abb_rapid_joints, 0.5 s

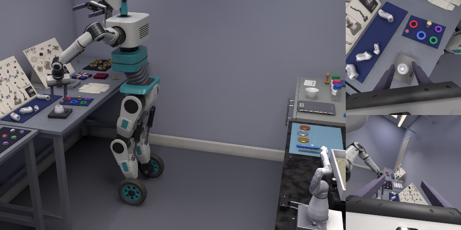R joints 69 21 -33 139 -115 64 21, 321 87 543, 28 96 -7, 94 -26 21, 128. L joints 29 114 -66 109 -53 41 -72, 298 496 101, 23 -27 -94, -77 -63 -1, 61. Torso joints 384. Base. Camera -1066 2657 1041, 27 -88 -39, -96 -29 0
T_ROB_R: MoveAbsJ [68.8,21.4,-32.8,138.8,-114.7,64.1,20.6], vmax, fine, tool0;
T_ROB_R: g_MoveTo 128.0;
T_ROB_L: MoveAbsJ [28.5,113.9,-66.2,109.4,-53.0,41.2,-71.9], vmax, fine, tool0;
T_ROB_L: g_MoveTo 60.8;
Set_torso [384.4];
Set_base [0.0,0.0,0.0];

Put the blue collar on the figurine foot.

T_ROB_R: MoveAbsJ [68.8,21.4,-32.8,138.8,-114.8,64.1,20.6], vmax, fine, tool0;
T_ROB_L: MoveAbsJ [10.8,113.4,-47.5,127.5,-81.2,34.7,-28.4], vmax, fine, tool0;
Set_base [-0.1,0.0,0.0];
